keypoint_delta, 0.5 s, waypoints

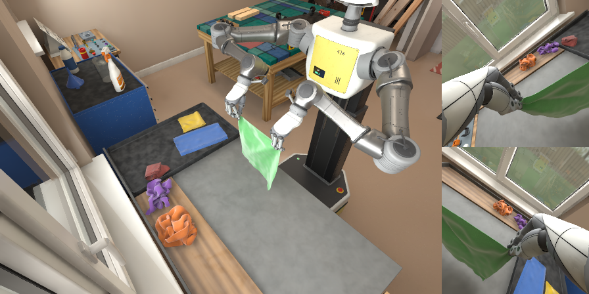R 24 744 915, 4 100 -5, -79 0 -61, 0, tips 17 44 136, 26 53 135, 6 51 135, -11 52 131. L 175 734 711, 0 100 0, 80 0 60, 0, tips 17 -43 135, 26 -54 136, 7 -54 136, -11 -51 132. Base. Camera 1061, -5 72 70, 100 7 0

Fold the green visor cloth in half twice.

R506493497491499511491499511t503525490i496488495m500494497 L503503501501500501501500501t503476491i495514494m499506496 B500500500
